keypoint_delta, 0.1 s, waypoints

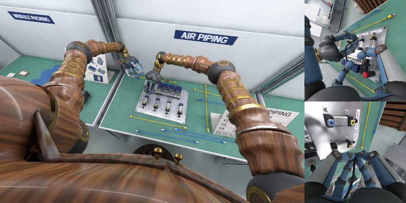R -33 709 506, -36 78 -52, -73 -58 -36, 10, tips 0 -15 177, 15 0 177, 0 14 177, -15 0 177. L -110 648 622, 55 47 -69, -83 20 -52, 20, tips 0 20 163, 146 0 158, -1 -20 164, -143 0 160. Base. Camera 870, 0 87 50, 100 0 0

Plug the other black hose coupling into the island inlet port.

R508480521509524559521542559t500511494i482500490m500485491r518500490 L458450493488521511483519499t500500500i500500500m501501499r496500496 B500500500
